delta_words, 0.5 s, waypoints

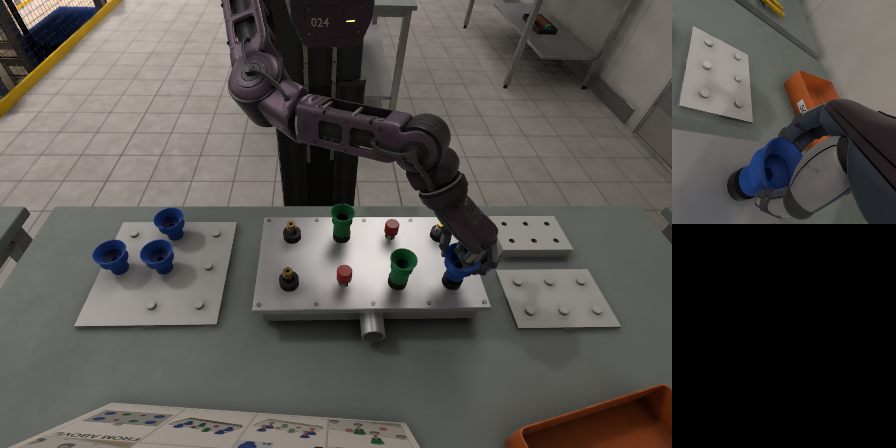R 210 459 349, 1 100 -8, 84 -5 -55, 35, tips 13 14 104, 21 61 105, 5 62 106, -8 36 47, -18 35 43. Base. Camera 583, 2 74 67, 100 -3 0

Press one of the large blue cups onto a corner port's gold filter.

R down 4 tipaway 0 close 15t501521496i498490498m500488496r500500500l500500500 B500500500
